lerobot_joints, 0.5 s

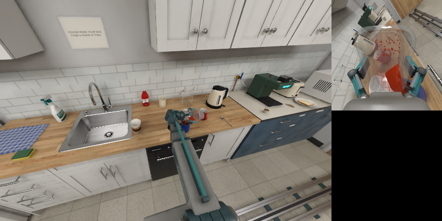R joints 3 91 46 46 -72 -80 -51, 628 -244 174, 12 -95 -30, -75 11 -65, 88. Torso joints 655. Camera 39 149 748, 76 -20 -61, -25 -97 0
{"j1.pos": 3.0, "j2.pos": 90.7, "j3.pos": 45.6, "j4.pos": 45.6, "j5.pos": -72.3, "j6.pos": -80.3, "j7.pos": -50.8, "grip.pos": 92, "t1.pos": 655.0}

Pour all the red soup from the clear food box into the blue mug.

{"j1.pos": -0.4, "j2.pos": 85.4, "j3.pos": 43.9, "j4.pos": 43.9, "j5.pos": -89.7, "j6.pos": -83.0, "j7.pos": -42.1, "grip.pos": 70, "t1.pos": 655.0}
